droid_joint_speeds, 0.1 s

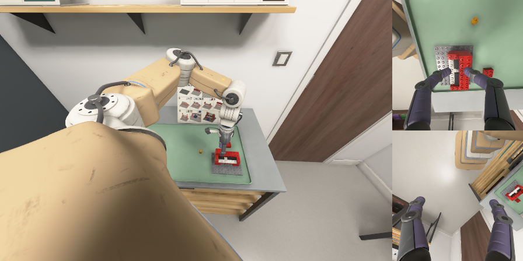R joints 149 27 -103 114 -84 54 84, 282 -200 456, 0 0 -100, 0 100 0, 126, tips 0 -74 146, 0 74 147. L joints 91 46 -109 102 -72 -3 20, 370 329 118, 0 0 -100, 58 81 0, 24, tips 0 21 146, 0 -20 147. Torso joints 600. Base. Head 58 46. Camera 60 69 651, 37 59 -72, 84 -54 0

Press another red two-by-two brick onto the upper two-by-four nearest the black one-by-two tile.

[0.00, 0.00, 0.00, 0.00, 0.00, 0.00, 0.00, 0.00, 0.000, 0.000, 0.000, 0.000, 0.000, 0.000, -0.04, 0.11, -0.02, -0.03, 0.12, -0.03, -0.25, 0.87, 0.000, -0.019, 0.000, 0.000, 0.016, 0.000, 0.000, 0.000, 0.000, 0.00, 0.00, 0.00]
